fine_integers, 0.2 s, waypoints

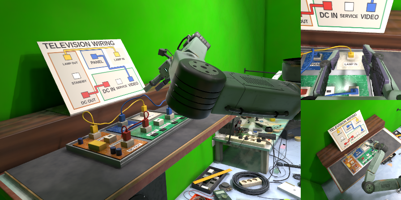R 744 -30 159, 81 -3 -59, -3 -100 1, 53. Base. Camera 222 701 308, 58 -78 -22, -81 -58 -8
74425,-3005,15931,27815,-321,14119,5327,0,0,0

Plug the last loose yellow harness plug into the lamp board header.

73245,-2947,19289,27845,-318,14090,6010,1,0,0
